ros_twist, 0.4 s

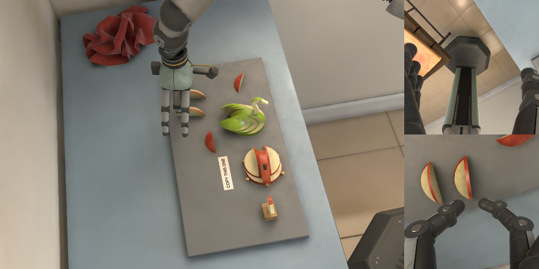R 240 -734 74, 4 3 -100, 88 47 5, 17, tips 0 -18 145, 23 103 129, 0 16 147, -23 103 129. L 485 -19 333, 0 0 -100, 0 -100 0, 126, tips 0 76 145, 23 -74 147, 0 -74 147, -23 -74 147. Base. Camera 883 -119 1270, -41 -36 -84, -57 82 -8

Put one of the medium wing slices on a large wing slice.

right_twist: {linear: {x: -0.003, y: -0.010, z: -0.011}, angular: {x: 0.02, y: -0.02, z: 0.06}}
right_gripper: {position: 0.017}
right_thumb: {thumb_x: 0.000, thumb_y: 0.000, thumb_z: 0.000}
right_index: {index_x: 0.000, index_y: 0.000, index_z: 0.000}
right_middle: {middle_x: 0.000, middle_y: 0.000, middle_z: 0.000}
right_ring: {ring_x: 0.000, ring_y: 0.000, ring_z: 0.000}
left_twist: {linear: {x: 0.000, y: 0.001, z: 0.000}, angular: {x: 0.00, y: 0.00, z: 0.00}}
left_gripper: {position: 0.126}
left_thumb: {thumb_x: 0.000, thumb_y: 0.000, thumb_z: 0.000}
left_index: {index_x: 0.000, index_y: 0.000, index_z: 0.000}
left_middle: {middle_x: 0.000, middle_y: 0.000, middle_z: 0.000}
left_ring: {ring_x: 0.000, ring_y: 0.000, ring_z: 0.000}
cmd_vel: {linear: {x: 0.000, y: 0.000}, angular: {z: 0.000}}
